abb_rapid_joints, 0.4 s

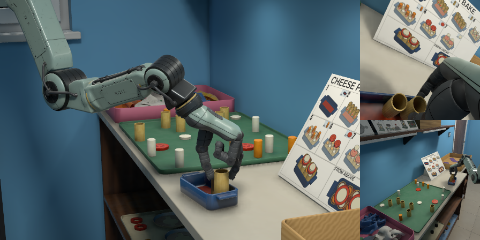R joints 83 21 86 21 -77 -35, 245 -590 79, 0 0 -100, 69 -73 0, 15, tips 20 32 149, 20 79 150, 8 54 75, -14 52 67. Torso joints 755. Base. Camera -686 -1455 501, 66 71 -23, 73 -68 -2
MoveAbsJ [82.6,20.9,86.5,21.2,-76.7,-35.4], vmax, fine, tool0;
g_MoveTo 15.5;
Set_thumb [19.8,32.1,148.7];
Set_index [20.2,79.2,150.2];
Set_middle [8.5,54.1,75.4];
Set_ring [-14.1,51.7,67.3];
Set_torso [755.0];
Set_base [0.0,0.0,0.0];

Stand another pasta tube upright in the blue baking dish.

MoveAbsJ [82.1,21.1,84.9,21.1,-75.3,-35.5], vmax, fine, tool0;
g_MoveTo 0.4;
Set_thumb [21.2,42.5,146.6];
Set_index [21.3,68.0,147.0];
Set_middle [8.5,54.2,75.4];
Set_ring [-14.1,51.8,67.3];
